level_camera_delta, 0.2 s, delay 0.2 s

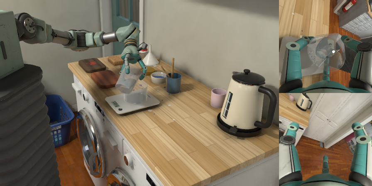R -390 232 371, 97 17 19, 22 -16 -96, 142, tips 0 -82 147, 71 41 147, -71 41 147. L -32 472 1083, 4 62 -78, -30 -74 -60, 76, tips 0 54 146, 36 -16 146, -41 -19 146. Camera 624, 0 45 89, 100 0 0

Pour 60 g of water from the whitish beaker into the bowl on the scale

R500500500500500500500 L501505503481500510485t500473496i482516494m528525488
